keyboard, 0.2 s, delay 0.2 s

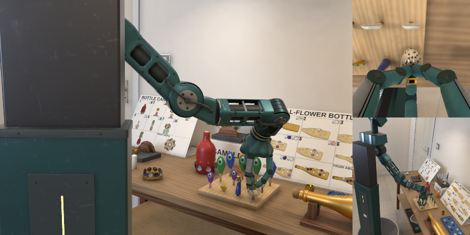R 252 351 928, 0 100 0, 40 0 -92, 8, tips 0 -7 152, 7 4 151, -19 11 153. Base. Camera 424, 0 16 99, 100 -2 0

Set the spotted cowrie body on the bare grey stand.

> a11 r33 w11 x8 index -2 0 -1 middle 1 0 -1
